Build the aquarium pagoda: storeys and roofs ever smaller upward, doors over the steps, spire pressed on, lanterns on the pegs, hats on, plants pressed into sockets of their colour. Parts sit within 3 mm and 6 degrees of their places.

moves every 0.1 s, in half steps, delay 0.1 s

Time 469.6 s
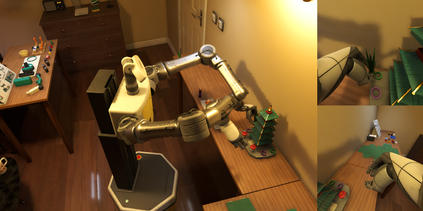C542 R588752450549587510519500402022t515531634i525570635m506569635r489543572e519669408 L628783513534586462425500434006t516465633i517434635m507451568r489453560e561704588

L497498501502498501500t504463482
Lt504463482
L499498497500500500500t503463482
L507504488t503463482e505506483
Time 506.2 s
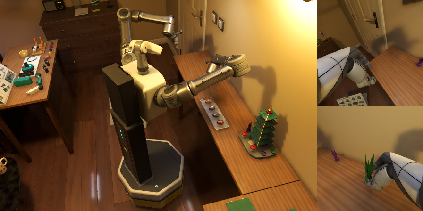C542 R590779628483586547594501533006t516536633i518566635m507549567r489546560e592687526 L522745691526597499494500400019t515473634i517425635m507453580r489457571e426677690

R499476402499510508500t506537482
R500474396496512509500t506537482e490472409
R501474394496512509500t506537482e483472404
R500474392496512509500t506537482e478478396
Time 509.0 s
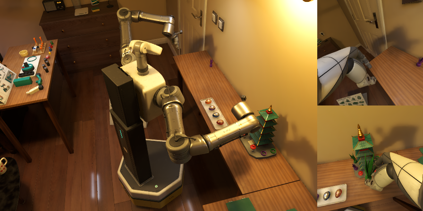C542 R598747474482581556590537475006t516536633i518566635m507549567r489546560e506711415 L522745691526597499494500400019t515473634i517425635m507453580r489457571e427677690

R569558449493514480500t506538482
R574564457492514477500t506537482
R574564463490514476500t506537482e531482504
R571562465490514476500t507537482e542464509
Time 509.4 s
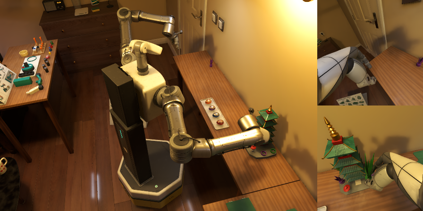C542 R614760463499584554591523466006t516536633i518566635m507549567r489546560e508711415 L523745691526597499494500400019t515473634i517425635m507453580r489457571e427676690

R571564465490514476500t507537482e548468509
R570564466490512478500t507537482
R566562476491512481500t507537482
R558556490492510484500t507537482
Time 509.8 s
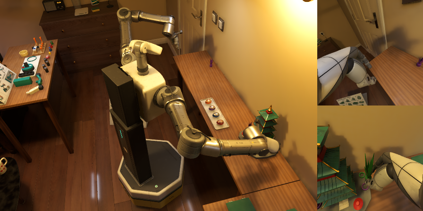C542 R630774456516587547590507457006t516536633i518566635m507549567r489546560e518705417 L523745691526597499494500400019t515473634i517425635m507453580r489457571e427677690

R543544511496506490500t507537482
R526528522499504493500t507537482
R512510514t507538482
Rt507538482i507464481
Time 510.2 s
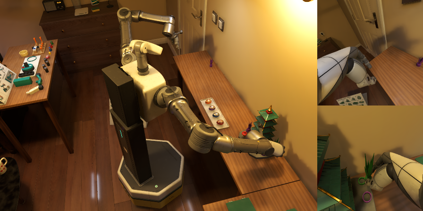C542 R639783458523586545588500453006t516536633i518566635m507549567r489546560e531702420 L523745691526597499494500400019t515473634i517425635m507453580r489457571e427677690

R498496499t507537482
Rt506538481
Rt507538481
Rt507538481
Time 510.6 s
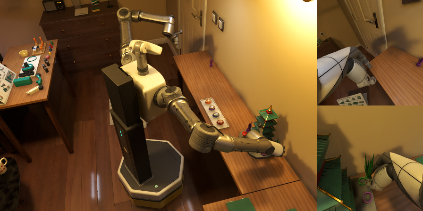C542 R639783458524586544588500453006t516536633i517566635m507549567r489546560e532701420 L523745691526597499494500400019t515473634i517425635m507453580r489457571e427677690

Rt507538481
Rt507538481
R497496503t506537481
Rt506537481
Rt506537481
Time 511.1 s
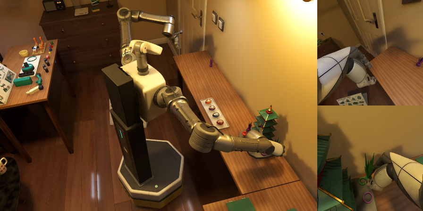C542 R639783458524586544588500453006t516536633i517567635m507549567r489546560e532701420 L523745691526597499494500400019t515473634i517425635m507453580r489457571e427677690

Rt506537482
Rt506537482
Rt506537482
R502502510t506537482
R507510520t506537482
R509510521497500501500t506537482
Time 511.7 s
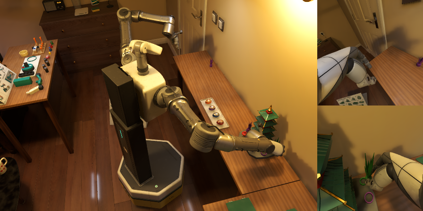C542 R640784460524586544588500453006t516536633i517567635m507549567r489546560e533701421 L523745691526597499494500400019t515473634i517425635m507453580r489457571e427677690

R506506516t506537482
R504502510t506537482
R502502510t506537482
R500508504t506537482
